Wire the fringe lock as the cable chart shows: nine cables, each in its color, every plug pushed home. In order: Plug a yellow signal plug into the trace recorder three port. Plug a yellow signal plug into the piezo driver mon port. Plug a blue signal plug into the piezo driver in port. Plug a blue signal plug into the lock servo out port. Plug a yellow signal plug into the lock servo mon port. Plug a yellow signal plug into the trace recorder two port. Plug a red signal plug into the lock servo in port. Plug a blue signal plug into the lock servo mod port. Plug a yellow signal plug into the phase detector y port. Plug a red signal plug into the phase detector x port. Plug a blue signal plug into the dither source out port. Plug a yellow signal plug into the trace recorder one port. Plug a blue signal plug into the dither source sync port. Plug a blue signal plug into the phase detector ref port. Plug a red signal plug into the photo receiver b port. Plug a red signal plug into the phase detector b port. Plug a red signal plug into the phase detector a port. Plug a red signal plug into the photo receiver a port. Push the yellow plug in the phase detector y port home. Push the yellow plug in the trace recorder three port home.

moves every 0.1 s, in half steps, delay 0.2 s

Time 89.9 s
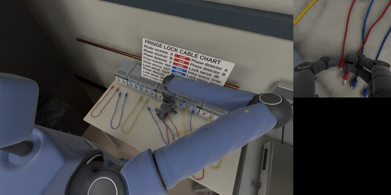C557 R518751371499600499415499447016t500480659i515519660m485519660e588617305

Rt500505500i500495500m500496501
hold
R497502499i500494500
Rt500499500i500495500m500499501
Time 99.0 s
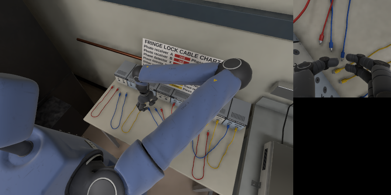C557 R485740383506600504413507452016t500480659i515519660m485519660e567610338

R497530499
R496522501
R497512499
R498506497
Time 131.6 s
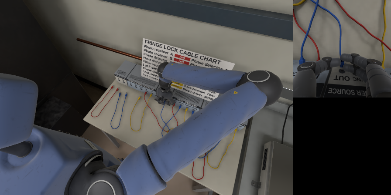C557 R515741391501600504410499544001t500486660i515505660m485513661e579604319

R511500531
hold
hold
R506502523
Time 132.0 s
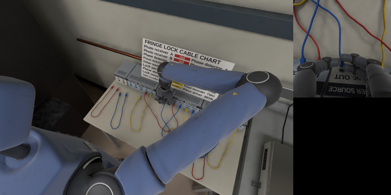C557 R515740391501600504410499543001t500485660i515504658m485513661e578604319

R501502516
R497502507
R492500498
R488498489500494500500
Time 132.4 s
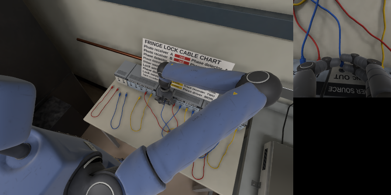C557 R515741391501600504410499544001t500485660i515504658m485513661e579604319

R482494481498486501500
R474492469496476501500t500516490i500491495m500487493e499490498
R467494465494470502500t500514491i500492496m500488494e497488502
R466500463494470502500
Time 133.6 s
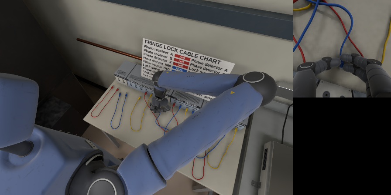C557 R505749378499600500402499517001t500485660i515505660m485513660e579608321

Rt500494500i500512499m500505500
Ri500510500m500505501
Rt500497500i500504500
Rm500501500
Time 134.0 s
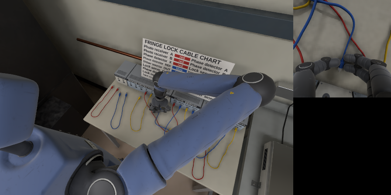C557 R506750379499600500402499517010t500482658i515515660m485516660e579609321

hold
R497494499
R497492499e501492497
R499484498t500501500
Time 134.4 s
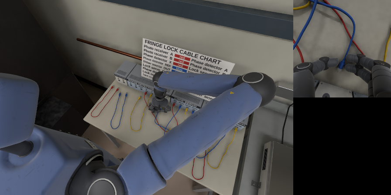C557 R506750378499600500402499518017t500480658i515519660m485519660e579609321

R497472499
R496456501
R497446502
R497462502
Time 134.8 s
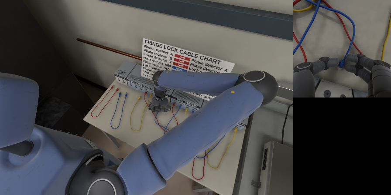C557 R506747378499600500402499518016t500480658i515519660m485519660e578606320

R497484502
hold
hold
hold
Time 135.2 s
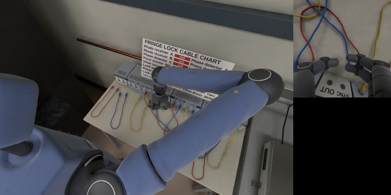C557 R505739379499600500402499517016t500480658i515519660m485519660e578602318

R500484507
R502472518e498480497
R503468522
R501470519
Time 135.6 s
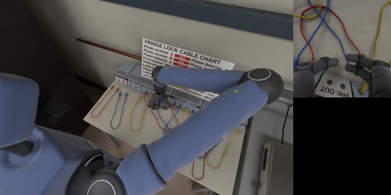C557 R506738380499600500402499517016t500480658i515519660m485519660e578601318

R501480512
R499492503
hold
hold
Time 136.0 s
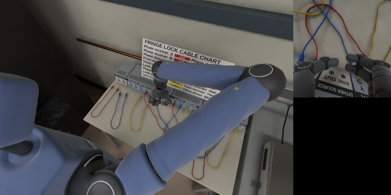C557 R507733384499600500402499518016t500480658i515519660m485519660e577597318

R491498504500492500500
R481498508500482500500
R472500512500474500500
R467500515500470500500
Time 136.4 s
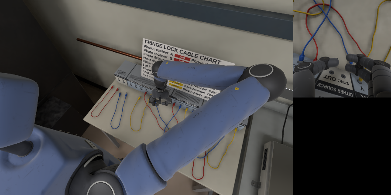C557 R506733384499600500401499515016t500480658i515519660m485519660e577597319

R465498516500466500500e478496532
R466496513500464500500e477492530
R466496513502464499500e479492526
R469496511502468499500
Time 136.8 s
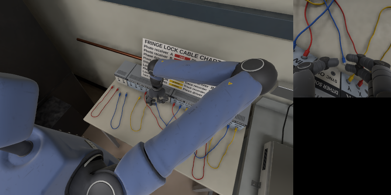C557 R500733387499600500400499493016t500480658i515519660m485519660e573596325

R475496509500476500500
R481498508500482500500
R488500503500490500500
hold
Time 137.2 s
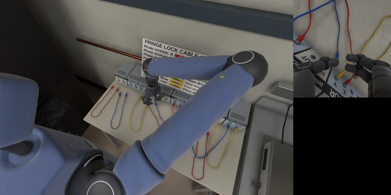C557 R494733390499600500405499470016t500480658i515519660m485519660e568595331

hold
R513518506500514500500t500499500
R527538511500524500500
R527548508500518500500
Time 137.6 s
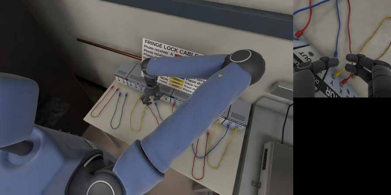C557 R493733390499600500406499466016t500480658i515519660m485519660e567595332

R518546505e512532499
R508544502e504530507
R499538498502500499500e503530508
R493528497e503526505
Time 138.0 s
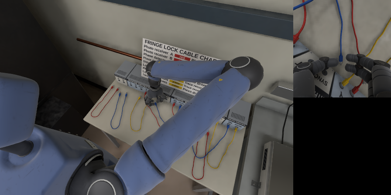C557 R499743392499600499403499477017t500479658i515519660m485519660e569602332

R496518498e501520504
R497512499e504510499
R497508499
hold
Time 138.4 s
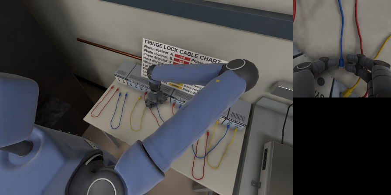C557 R499750392499600500403499477017t500479659i515519660m485519660e569607334

hold
Rt500505500i500495500m500495500
R497500499
hold
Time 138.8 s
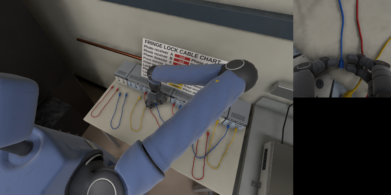C557 R499751392499600500403499477016t500479658i515519660m485519660e569607334

Rt500499500i500496500m500500501
Ri500496500m500501500
Rt500498500i500495500
Ri500495500
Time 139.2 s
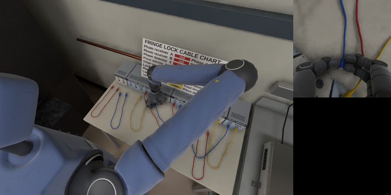C557 R498751392499600500403499477008t500483658i515514660m485515660e569607334

Rt500503499i500499499m500498499
Rt500510496i500495497m500492497
Rt500515492i500491494m500488494
Rt500515492i500489494m500487494
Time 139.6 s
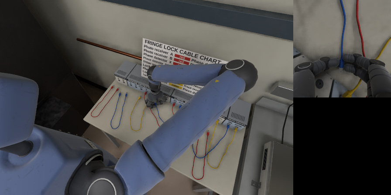C557 R498751392499600500403499477008t500482658i515510660m485515660e569607334

R497496499t500514492
R497492499t500514492i500488494
R499480498500504500500m500487494
R499464496500512500500t500514492
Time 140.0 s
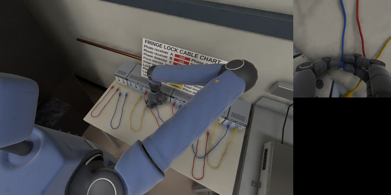C557 R499751392499600500403499477004t500485657i515511659m485514659e569607334

R503450493500520500500
R508440490500526500500
R511444488500532500500e515472468
R514460486500536500500
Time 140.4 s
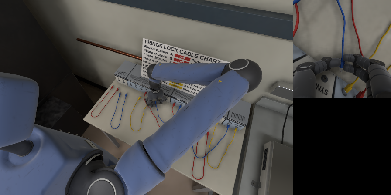C557 R499745391499600500401499486004t500485658i515511660m485514660e571604331

R516478487499536498500
R517490486497538499500
R517496486498538501500
R519500485500538500500e516512477
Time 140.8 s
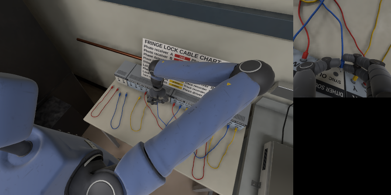C557 R503736389499600501401499511004t500485658i515511660m485514660e574600325

R525508491500530500500e516512477
R534520504500518500500e513518484
R533526514
R522524519
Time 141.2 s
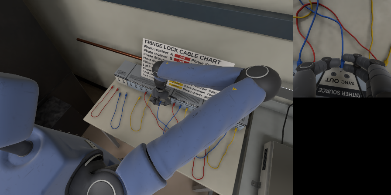C557 R508737386499600500407499537004t500485658i515511660m485514660e577601320

R510516515
R501506504501500497500
hold
hold
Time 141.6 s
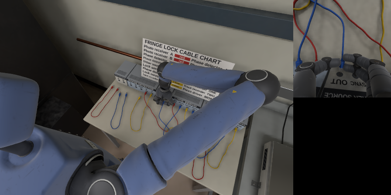C557 R513742390498600500408499540004t500485658i515511660m485514660e578605320

R497498499
R499500503502500499500
R502500506503500498500
R503498508
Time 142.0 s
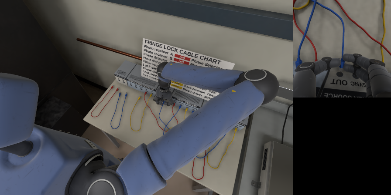C557 R513743390499600500409499540004t500485658i515511660m485514660e578605320

R504498509
R504496509
R503496512
R506496516
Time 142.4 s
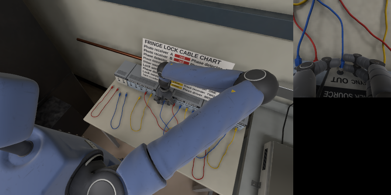C557 R514743392500600502409500540004t500485658i515511660m485514660e578605321

R507496522t500515491i500487493m500487493
R508494523
hold
R504496514503500501500
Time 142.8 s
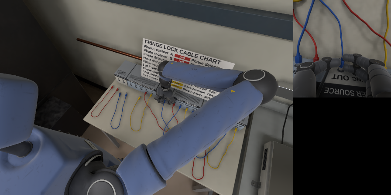C557 R516743394500600502409500540003t500486658i515510660m485512660e578606321

hold
hold
R500496507t500514491i500489494m500489494
R497496502t500506495i500497497m500495497
